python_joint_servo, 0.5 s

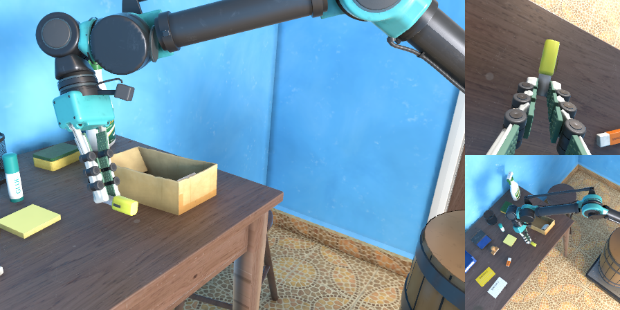R joints -33 56 106 21 108 25, 811 456 90, -44 11 -89, -16 97 20, 13. Camera 285 831 402, 54 -76 -37, -80 -60 4
arm.servo_j([-0.580, 0.983, 1.846, 0.361, 1.879, 0.430])
arm.gripper.move(0.013)

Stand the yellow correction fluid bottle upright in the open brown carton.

arm.servo_j([-0.558, 0.961, 1.844, 0.400, 1.866, 0.328])
arm.gripper.move(0.007)
